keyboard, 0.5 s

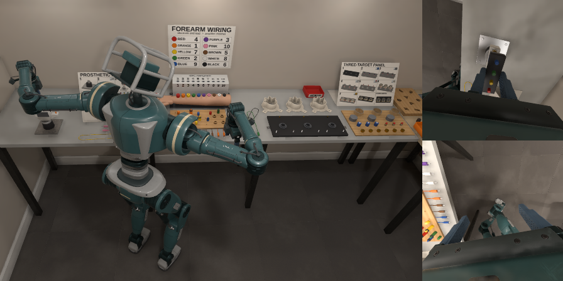R 171 1098 1101, 0 100 0, 29 0 -96, 110. L -892 1114 1379, 0 100 0, -8 0 100, 30. Base. Camera 2120, 4 71 71, 100 -6 0

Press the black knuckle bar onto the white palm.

L> f27 s4 x30
